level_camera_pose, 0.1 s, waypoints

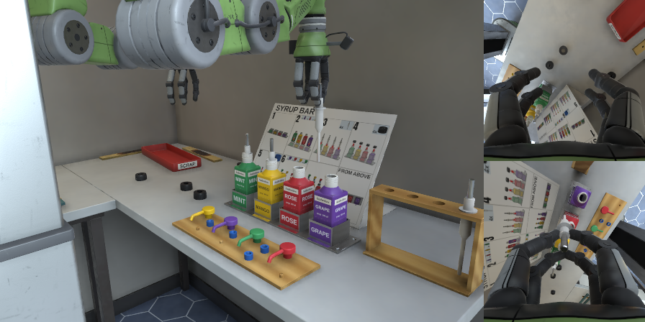R 159 104 899, 1 100 0, -47 0 -88, 9, tips 19 -12 146, 18 13 146, -18 5 143, -18 -5 143. L -182 124 1199, 0 100 0, 25 0 97, 74, tips 18 45 146, 18 -45 146, -18 -45 146, -18 44 147. Base. Camera 1220, -1 27 96, 100 3 0
R540526475501600500453500412009t500500500i500500500m500500500r500500500 L454531550500600500525500597074t500500500i500500500m500500500r500500500 B500500500

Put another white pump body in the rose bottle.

R530524475500600499459500409000t500521489i500470484m500478487r500522487 L455531550500600500525500597074
